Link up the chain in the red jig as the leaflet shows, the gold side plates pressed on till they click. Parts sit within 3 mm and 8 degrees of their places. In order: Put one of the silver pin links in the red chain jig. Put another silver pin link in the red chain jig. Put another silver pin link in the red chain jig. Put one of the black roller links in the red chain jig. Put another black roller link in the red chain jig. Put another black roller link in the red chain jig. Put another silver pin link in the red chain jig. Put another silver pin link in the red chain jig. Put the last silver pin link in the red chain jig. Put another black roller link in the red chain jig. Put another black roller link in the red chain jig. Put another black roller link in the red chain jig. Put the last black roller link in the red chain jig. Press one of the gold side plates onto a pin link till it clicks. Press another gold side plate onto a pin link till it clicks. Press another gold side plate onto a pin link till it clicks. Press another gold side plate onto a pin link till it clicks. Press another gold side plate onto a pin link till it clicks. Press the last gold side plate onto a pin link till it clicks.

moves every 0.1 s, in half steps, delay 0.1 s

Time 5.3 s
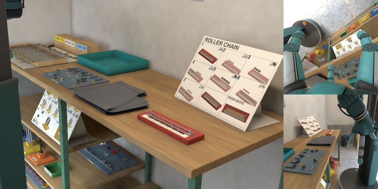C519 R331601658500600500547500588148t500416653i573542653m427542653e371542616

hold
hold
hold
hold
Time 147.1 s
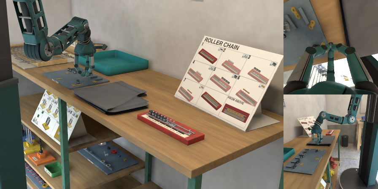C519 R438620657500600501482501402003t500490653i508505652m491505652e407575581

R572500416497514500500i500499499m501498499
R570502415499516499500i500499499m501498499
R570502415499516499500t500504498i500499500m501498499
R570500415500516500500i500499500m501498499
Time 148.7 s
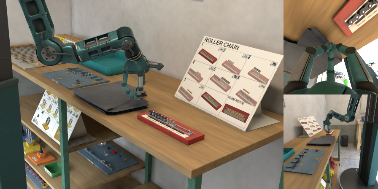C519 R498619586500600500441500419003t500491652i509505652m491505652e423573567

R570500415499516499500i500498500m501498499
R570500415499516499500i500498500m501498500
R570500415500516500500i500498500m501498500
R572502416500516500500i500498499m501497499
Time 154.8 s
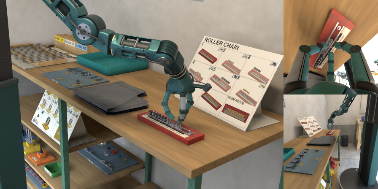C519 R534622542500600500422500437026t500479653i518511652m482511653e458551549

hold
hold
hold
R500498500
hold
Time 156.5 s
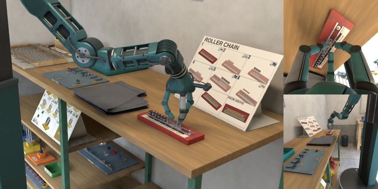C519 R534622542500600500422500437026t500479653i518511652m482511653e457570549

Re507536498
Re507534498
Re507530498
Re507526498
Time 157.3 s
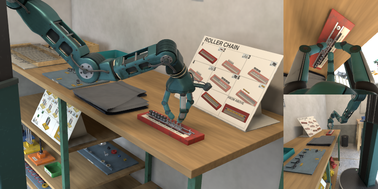C519 R534622542500600500422500437026t500479653i518511652m482511653e460583548

hold
hold
hold
hold
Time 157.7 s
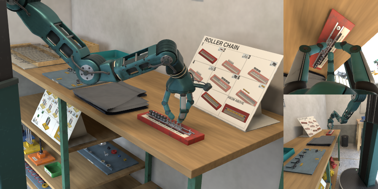C519 R534622542500600500422500437026t500479653i518511652m482511653e460584548

R484496526500494500500t500497500i502501500m497501500
R467490552500486500500t500492500i507504500m493504500
R451490578500482500500t500486500i512507500m488507500
R440492592500482500500t500483500i515509500m485509500
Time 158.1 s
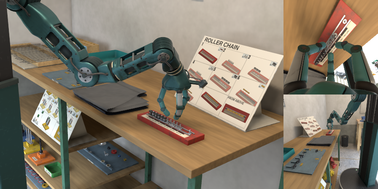C519 R530620549500600500426500433035t500474653i522513652m478513653e458587551

R435496601500482500500t500482500i517510500m483510500
R436496599500482500500t500486500i513508500m487508500
R436498599500480503500
R436498599500480503500
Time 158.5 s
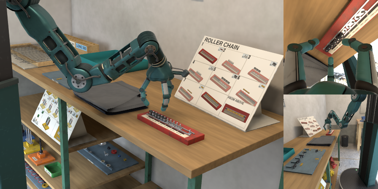C519 R517619569501600499436500423075t500454653i539523652m461523653e450595560

R437498601501480501500
R437498601501482501500
R436500599501482501500
R436500599501482501500
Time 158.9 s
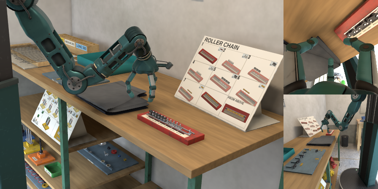C519 R503619590500600499447500415079t500452653i541524652m459524653e442600569

R436500599501480501500
R437500598501480501500
R437500598501482501500
R436500599501482501500
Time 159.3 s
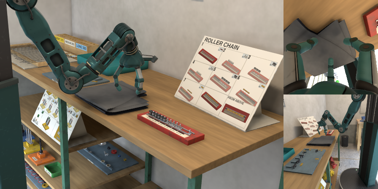C519 R490619611500600500460500409079t500452653i541524652m459524653e435603577

R436500599500480500500
R436502599500480500500
R437502598501482501500
R436502599501482501500
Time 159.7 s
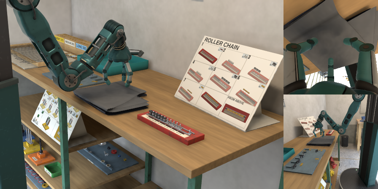C519 R476619632500600499473499404079t500452653i541524652m459524653e430603585

R437500601501482501500
R436500599501480501500
R437502598503480500500
R437504598501482499500
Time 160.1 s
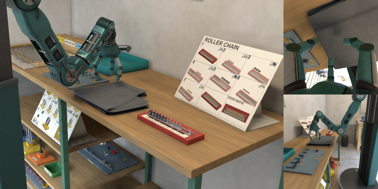C519 R463619653500600499486499401079t500452653i541524652m459524653e427602595

R439502599501482499500
R436502599501482501500
R436504599504480507500
R437504598506480511500
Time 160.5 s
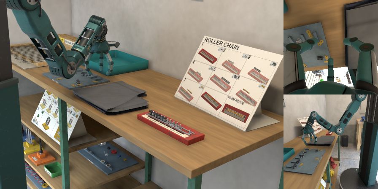C519 R449620673500600499499499400079t500452653i541524652m459524653e423598606

R440504598507480513500
R440506595509480514500
R447508585509482514500
R456508572509486514500
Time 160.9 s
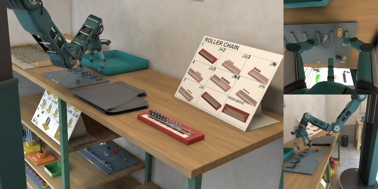C519 R436621694490599502514504401079t500452653i541524652m459524653e421591617

R473508549509490514500
R485506527507494513500
R496502510504498510500
R500500503
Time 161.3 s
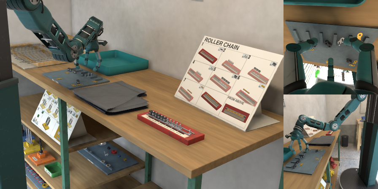C519 R430623703481598506520509402079t500452653i541524652m459524653e422586623

hold
hold
hold
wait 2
R499516499501500499500
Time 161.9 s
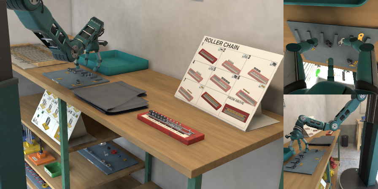C519 R430623703480598506520510402079t500452653i541524652m459524653e422585623

R499532499
R499534499
R499524499
R494512497
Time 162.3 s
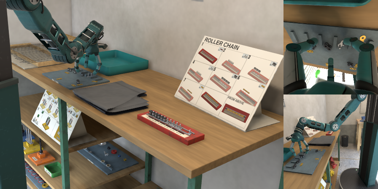C519 R430628703480598507520511403079t500452653i541524652m459524653e421587622

R487504496
R479500493
R473500491
R470500491
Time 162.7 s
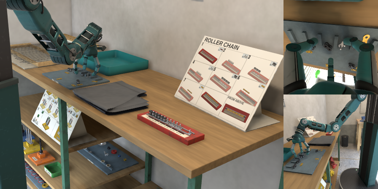C519 R428629702480598507520511403080t500452653i541524652m459524653e420588620

R470500491
R470502491
R472500492
R474500492
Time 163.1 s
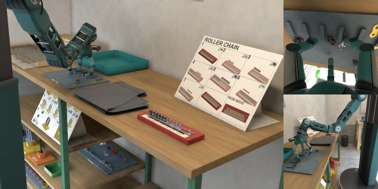C519 R422629700481598507520511403080t500452653i541524652m459524653e417591618

R479498493
R491490497
R500480500
R504470501
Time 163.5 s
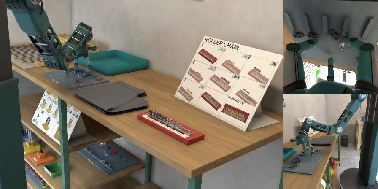C519 R417629699480598507520511403080t500452653i541524652m459524653e414593617

R503468500499500499500t500503500i498499500m502499500
R507476493496504493500t500509500i493496500m507496500
R512490484494506486500t500512500i490494500m510494500
R516500480492508482500t500512500i490494500m511494500
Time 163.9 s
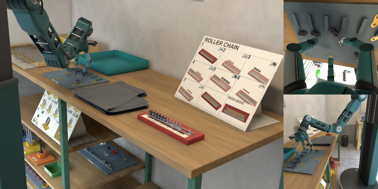C519 R419623698482598506519509402075t500455653i540523652m460523653e415591619

R516502480492508482500t500513500i490494500m511494500
R514504483492506482500t500513500i490494500m511494500
R512508487494506483500t500513500i490494500m511494500
R508510491497504489500t500513500i490494500m511494500
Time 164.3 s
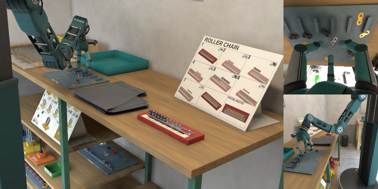C519 R422623694495600502514502401045t500471653i528516652m473516653e413593617

R506508494t500506500i490494500m511494500
Rt500506500i491495500m505497500
Ri496497500m505497500
R500500500t500502499i499499499m502499499
